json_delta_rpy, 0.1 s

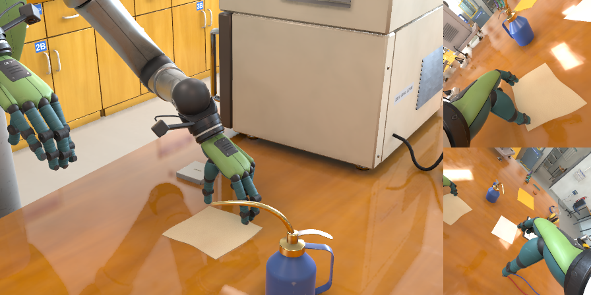R 512 0 260, 0 0 -100, 93 37 0, 96, tips 15 -12 123, 21 106 124, 4 106 125, -13 107 122, -28 104 102. L 504 339 36, -1 0 -100, -97 -24 1, 87, tips 15 4 125, 24 -98 125, 7 -97 125, -10 -40 66, -21 -39 59. Camera 1323 -227 630, -75 51 -43, 56 83 -1

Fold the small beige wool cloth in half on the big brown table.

{"left": {"position": {"x": -1.6, "y": 1.6, "z": -1.3}, "rotation": {"roll": 0.0, "pitch": 0.1, "yaw": -0.4}, "grip": 0.91}}
